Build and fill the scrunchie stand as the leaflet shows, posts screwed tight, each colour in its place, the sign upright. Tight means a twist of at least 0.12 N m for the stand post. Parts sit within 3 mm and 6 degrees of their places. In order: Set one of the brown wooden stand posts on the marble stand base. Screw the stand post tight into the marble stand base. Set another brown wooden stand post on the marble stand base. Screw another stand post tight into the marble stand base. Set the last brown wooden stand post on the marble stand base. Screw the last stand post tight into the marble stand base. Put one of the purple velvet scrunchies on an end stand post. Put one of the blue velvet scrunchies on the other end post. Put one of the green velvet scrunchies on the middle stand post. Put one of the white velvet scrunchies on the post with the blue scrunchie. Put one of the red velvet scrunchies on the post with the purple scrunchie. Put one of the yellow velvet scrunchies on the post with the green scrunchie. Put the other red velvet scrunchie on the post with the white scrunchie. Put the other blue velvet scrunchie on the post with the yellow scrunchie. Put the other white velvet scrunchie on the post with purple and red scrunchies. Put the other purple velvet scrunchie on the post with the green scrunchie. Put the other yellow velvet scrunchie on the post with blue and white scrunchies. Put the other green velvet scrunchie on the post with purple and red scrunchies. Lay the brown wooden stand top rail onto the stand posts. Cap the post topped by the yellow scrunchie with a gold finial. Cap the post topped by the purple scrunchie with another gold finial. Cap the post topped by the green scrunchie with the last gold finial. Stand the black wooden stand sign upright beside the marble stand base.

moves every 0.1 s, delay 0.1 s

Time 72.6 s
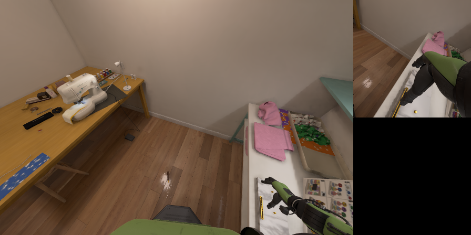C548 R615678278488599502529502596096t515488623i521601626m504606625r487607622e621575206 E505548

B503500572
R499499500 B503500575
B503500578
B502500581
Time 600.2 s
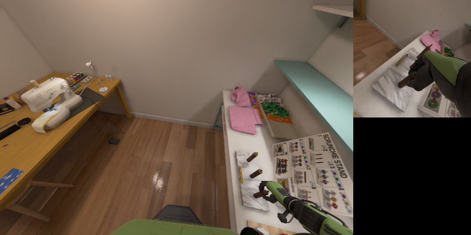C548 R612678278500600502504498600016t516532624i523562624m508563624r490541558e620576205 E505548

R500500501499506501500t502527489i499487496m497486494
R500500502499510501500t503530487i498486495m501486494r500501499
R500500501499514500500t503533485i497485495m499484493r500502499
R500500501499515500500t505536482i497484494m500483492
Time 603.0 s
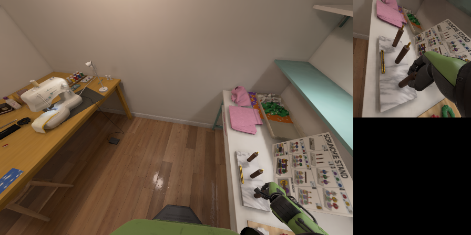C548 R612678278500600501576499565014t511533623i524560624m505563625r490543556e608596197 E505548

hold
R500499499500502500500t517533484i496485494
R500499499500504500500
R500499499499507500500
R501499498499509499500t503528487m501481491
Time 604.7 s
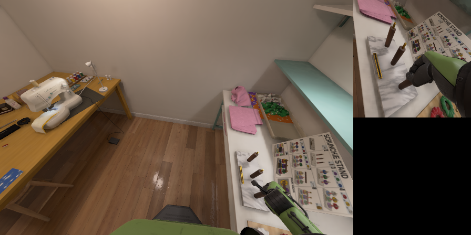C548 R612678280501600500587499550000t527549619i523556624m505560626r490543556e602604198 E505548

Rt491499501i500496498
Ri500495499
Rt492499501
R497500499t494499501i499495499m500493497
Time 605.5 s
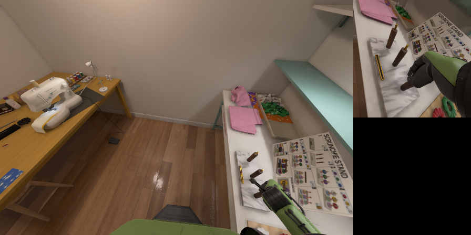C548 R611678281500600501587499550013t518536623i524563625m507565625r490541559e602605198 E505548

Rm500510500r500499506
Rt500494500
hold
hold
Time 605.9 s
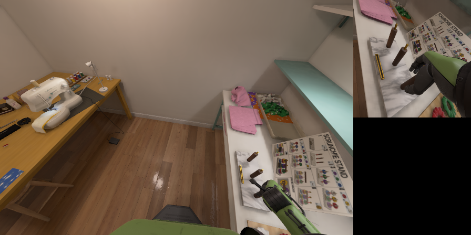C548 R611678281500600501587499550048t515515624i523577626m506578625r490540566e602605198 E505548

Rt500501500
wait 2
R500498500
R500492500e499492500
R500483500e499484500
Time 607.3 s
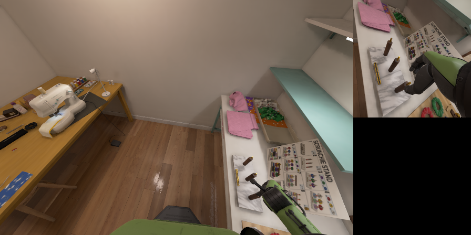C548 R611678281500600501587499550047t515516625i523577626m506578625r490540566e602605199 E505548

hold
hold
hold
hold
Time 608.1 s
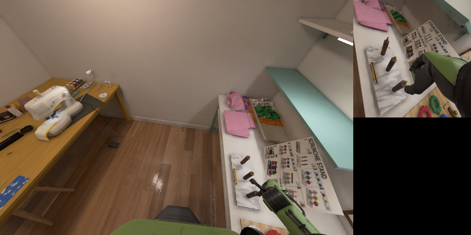C548 R611677281500600501587499550047t515516625i523577626m507578625r490540566e602605198 E505548

R501500498 B500500437
B500500431
R500500499500501500500 B500500429
B500500433
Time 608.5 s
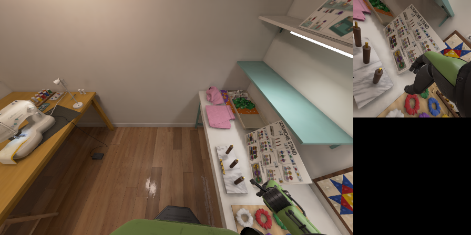C548 R611678281500600501587499549047t515516625i523577626m507578625r490540566e602604198 E505548

B500500441
B500500453
R499499501 B500500467
B500500485
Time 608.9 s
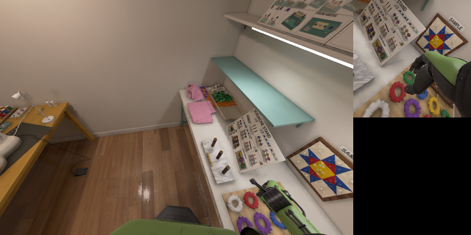C548 R611678281500600501587499549047t515516625i523577626m507578625r490540566e602605199 E505548

R499500502500499500500
R499500502
hold
hold
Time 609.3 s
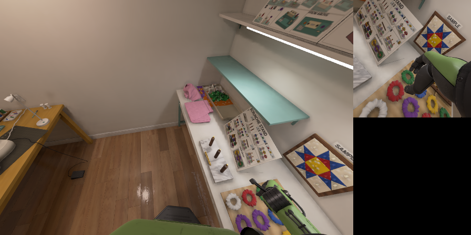C548 R611678281500600501587499550047t515516625i523577626m507578625r490540566e602605198 E505548

hold
E496501
E477505
E447510
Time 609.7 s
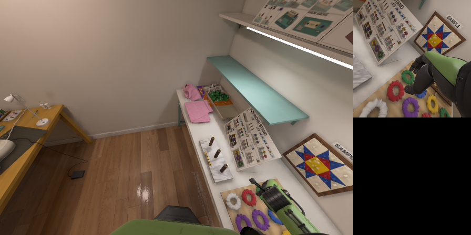C548 R610677284500600501586499552047t515516625i523577626m507578625r490540566e603605201 E504548

E412517
E382522
E362526
E355528
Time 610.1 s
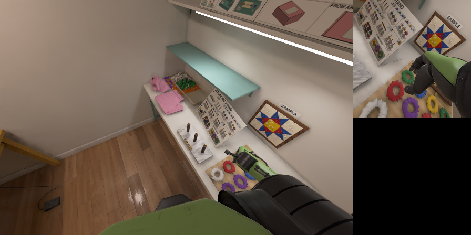C553 R576676326500600501556499583047t515516625i523577626m507578625r490540566e605603248 E479553

E360527
E379523
E408517
E444511
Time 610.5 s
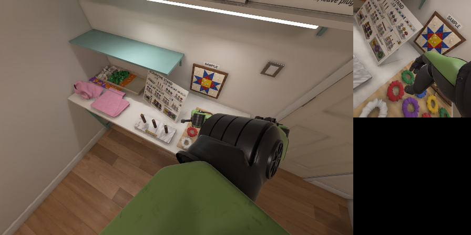C559 R515674353499600501505499600047t515516625i523577626m507578625r490540566e580601301 E447559

hold
hold
hold
hold
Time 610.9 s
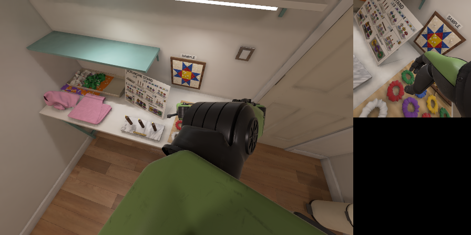C560 R504673355499600501495499600047t515516625i523577626m507578625r490540566e573600309 E442560

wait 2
R502502499500498500500t500496500i500504500m500504500
R505505499500496500500t500488500i500513500m500512500
R508509499499494500500t500480500i500520500m500520500
R512512498499492501500t500475498i500521499m500524500
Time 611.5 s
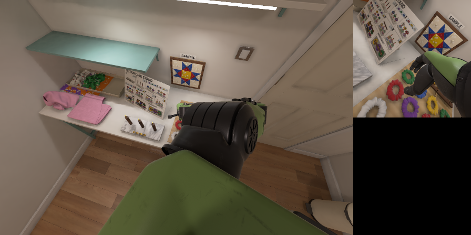C560 R505675354499600500490500599069t515506625i523589626m507589626r490540566e575599309 E442560

R516515497498489502500t500482498i500514499
R520519496497487502500i500508499
R524522495496486503500i500504499
R528525495495485505500
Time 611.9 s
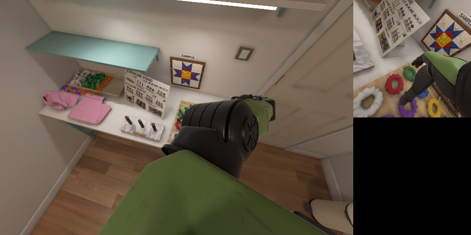C560 R513683352497600495472504596096t515488623i524605624m507606625r490540566e580592310 E442560

R533527495494486508500
R536527493494488510500
R533523492495490512500
R527518493496493513500
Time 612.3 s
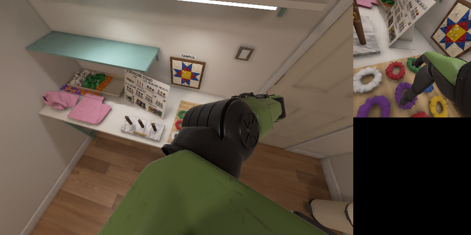C560 R528694349485598485454506589096t515488623i523603625m507606625r490540566e583589307 E442560

R518512495498497512500
R510508497499499510500
R504506499500499507500
R501504499500500505500
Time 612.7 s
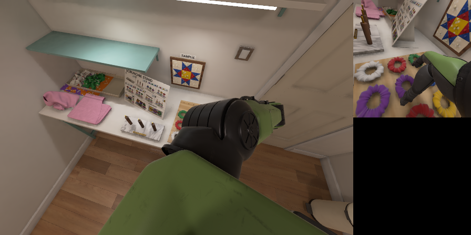C560 R533698348471594483450501587096t515488623i523603625m507606625r490540566e582593303 E442560

hold
hold
hold
R499503500500501500500
R499506500500503500500
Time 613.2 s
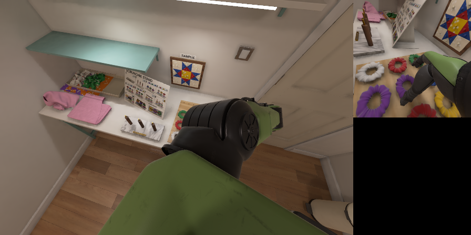C560 R533699348469594483451500587096t515488623i523603625m507606625r490540566e582595302 E442560

R500509500500504500500
R500512500500506500500
R500516499500507500500
R500518500500507499500
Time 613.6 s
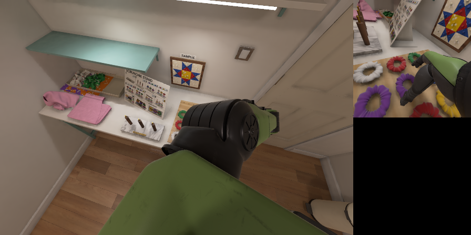C560 R533703348468593485457500590096t515488623i523603625m507606625r490540566e579600299 E442560

R500518500500507499500
R500517500500506500500
R500514499500504500500
R500510500500503500500
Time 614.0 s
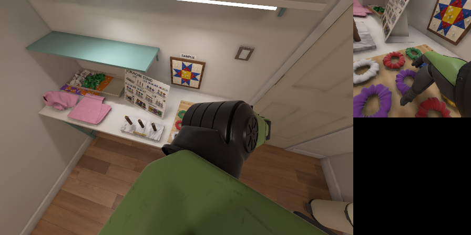C560 R533711348467594488466500594096t515488623i523603625m507606625r490540566e575607295 E442560

R500506500
hold
hold
hold
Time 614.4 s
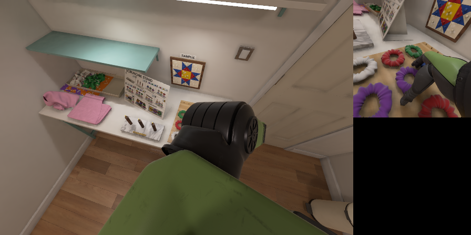C560 R533713348467594489468500595096t515488623i523603625m507606625r490540566e574608295 E442560

hold
Rt500509501i500498500m500496500
Ri500490500m500488500
Rt500508501m500488500
Rt500506500m500495500
Rt500502500i501504499
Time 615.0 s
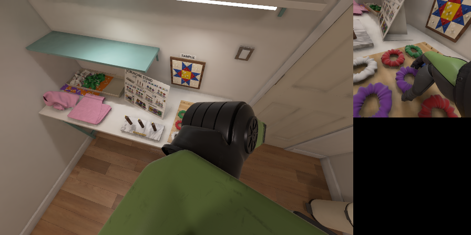C560 R533713348467594489468500595083t515496624i523593625m506595625r490540566e574608295 E442560

Rt500507501i500502500m500499500r500500499
Rt500510501i500498501m500495500r500500497
Rt500512501i500495501m500492500
Rr500500497
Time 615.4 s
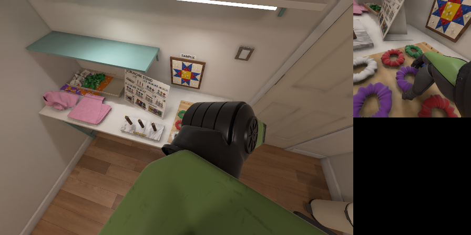C560 R533713348467594489468500595081t515500624i524596626m507596625r490540564e574608295 E442560

Rt500511501i500495501m500491500r500500497
hold
Rr500500497
Rr500501497
hold
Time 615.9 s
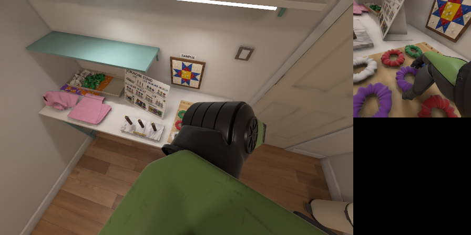C560 R533713348467594489468500595081t515500624i524595626m507595625r490540560e574608295 E442560

Rt501512501r500501497
hold
hold
R501500499t500512501r500501499
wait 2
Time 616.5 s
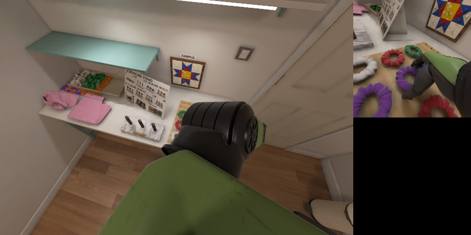C560 R533713348467594489468500595081t515500625i524595626m507595625r490542556e574608295 E442560

hold
R500495500500499500500
R500490500500497500500
R499483500500494500500
R498478500500493499500
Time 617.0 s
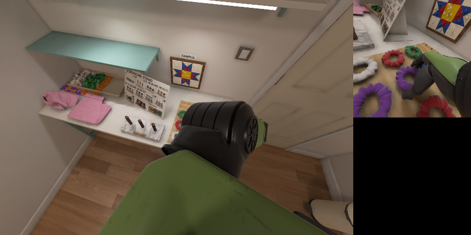C560 R533710348467594488465500594080t515500625i524595626m507595625r490542556e577605296 E442560

R490475499499493497500
R480473498499494496500
R468474497500495497500
R460476497
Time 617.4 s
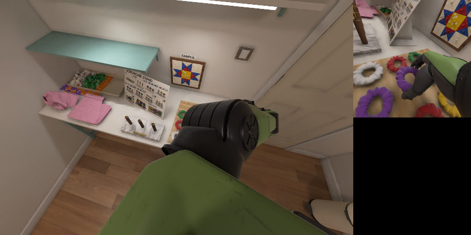C560 R527700347473595484456502590080t515500625i524595626m507595625r490542556e581596302 E442560

R457478495501499500500
R457478494501500502500
R457479495502501503500
R456479495502502503500
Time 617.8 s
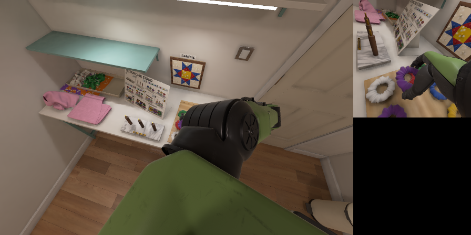C560 R509690345472595486455500589080t515500625i524595626m507595625r490542556e580596304 E442560

R456479494502503504500
R457479494501504504500
R458479494501505504500
R458480495501505505500
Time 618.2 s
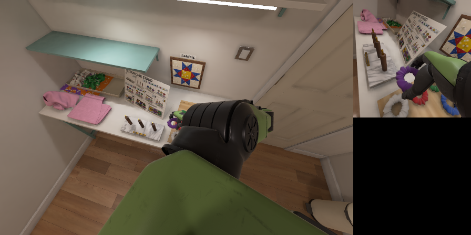C560 R491681343467594490460496592080t515500625i524595626m507595625r490542556e576603301 E442560

R458481497500506505500
R458483499499508504500
R460486499498508502500
R462491500497508501500
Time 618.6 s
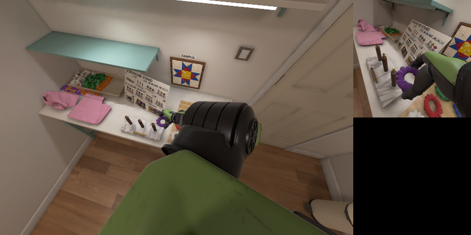C560 R473673342460591493470494595080t515500625i524595626m507595625r490542556e565615295 E442560

R467495500497507501500
R474498500497505500500
R482500500497504500500
R488501499498503500500
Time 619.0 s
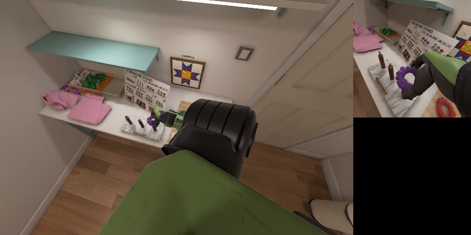C560 R460672342459591493479498598080t515500625i524595626m507595625r490542556e552624291 E442560

R494501499499501500500
hold
hold
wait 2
R501504500500500499500
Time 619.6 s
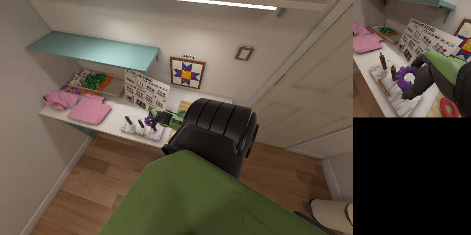C560 R458672342459591492481500598080t515500625i524595626m507595625r490542556e550625290 E442560

R502509501
R502515502500499499500
R501519502
R501522501500499500500
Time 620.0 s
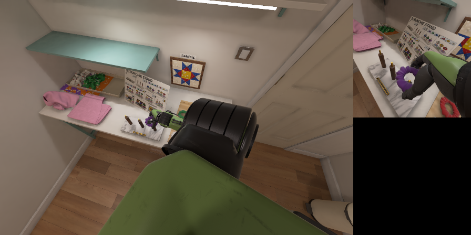C560 R458677343460591492480500598080t515500625i524595626m507595625r490542556e549626289 E442560

R501523500500498500500
R500524500500498500500
R500524501500498501500
R500524501
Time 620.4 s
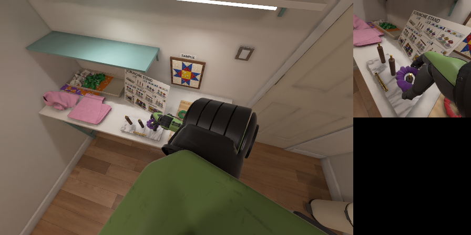C560 R458687343460591490477500597080t515500625i524595626m507595625r490542556e546627287 E442560

R500524500500498500500
R500524499t499511500i499496500r500501499
R500524500500499500500
R500524500500499500500
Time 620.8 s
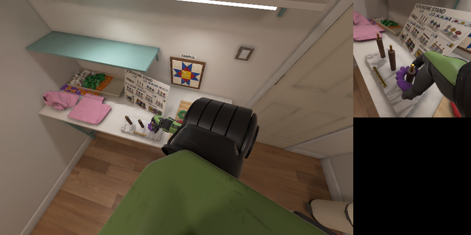C560 R458697342460591490475500597080t515500624i524595626m506595625r490543556e542629286 E442560

R501524501
R501519501
R500513501
R500506500
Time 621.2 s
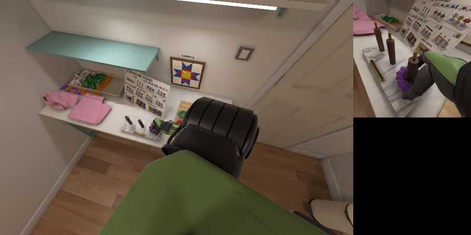C560 R459706342460591489474500597080t515500624i524594626m506595625r490543555e538630286 E442560

R500502500
hold
hold
hold
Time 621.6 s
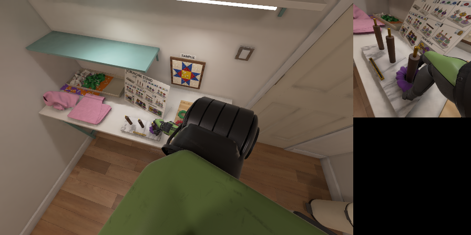C560 R459707343460591489474500597080t515500624i524594626m506595625r490543555e537630286 E442560

hold
R499500501
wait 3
Rt500506501i499498500m500496500
Rt501500500i500499500m500499500
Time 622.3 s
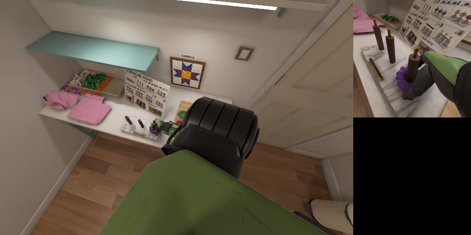C560 R458708343460591489474500597081t515499624i524595626m506595625r490543555e537630286 E442560

Rt500498500i500502500m500502500
Rt500498500i500503500m500503500
Rt500497500i500505500m500504500
Rt500492499i500505500m500508500r500499503
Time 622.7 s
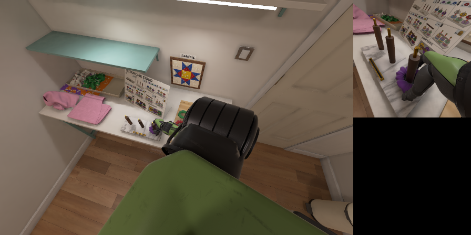C560 R458708343460591489474500597087t515496624i524598625m506598625r490543555e537630286 E442560

Rt500492499i500505500r500498506
Ri500504500r500498508
Ri500503499r500498506
Rr500499505
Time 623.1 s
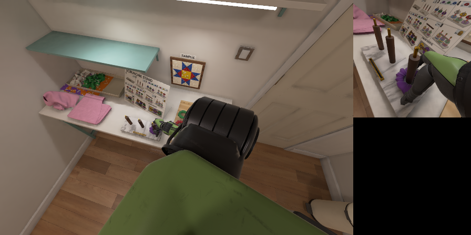C560 R458708343460591489474500597096t515488623i524603625m506605625r490541563e537630286 E442560

hold
hold
hold
hold
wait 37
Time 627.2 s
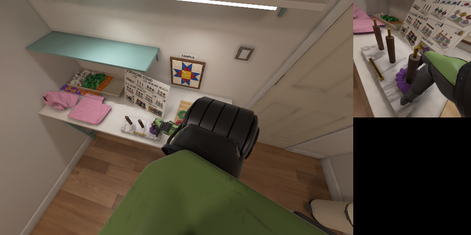C560 R458708343460591489474500597096t515488623i524603625m506605625r490540566e537630286 E442560

hold
R500495500i500503499m500502500
R501490499
R501488499501500502500
R503489500502500504500
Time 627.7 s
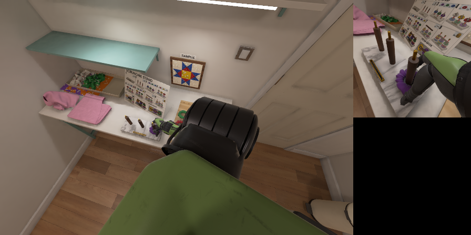C560 R459704343459591490474499597096t515488623i524605625m506606625r490540566e539630286 E442560

R508491501502500505500
R513493502502499504500
R521495504502499503500
R527495506503498502500
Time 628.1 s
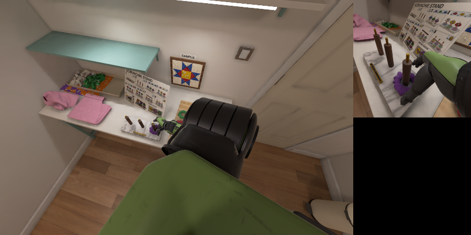C560 R464701344454589492474495596096t515488623i524605624m506606625r490540566e547627286 E442560

R534495508503498500500
R539496510503497498500
R543497511503497497500
R545497513502497496500
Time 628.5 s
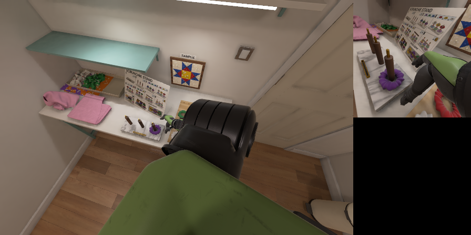C560 R480699348456590494469491595096t515488623i524605624m506606625r490540566e559620291 E442560

R545498515502497496500
R544499517501498495500
R543500519501499494500
R543500520501500494500
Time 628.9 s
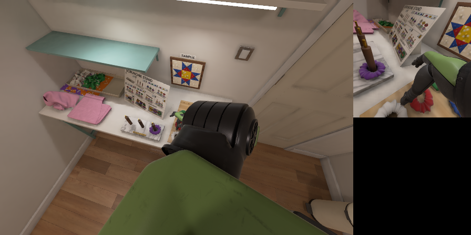C560 R499699355463593495466492594096t515488623i524605624m506606625r490540566e569610299 E442560

R543501521500501494500
R543502522500503494500
R542503522500504494500
R542504521500506494500
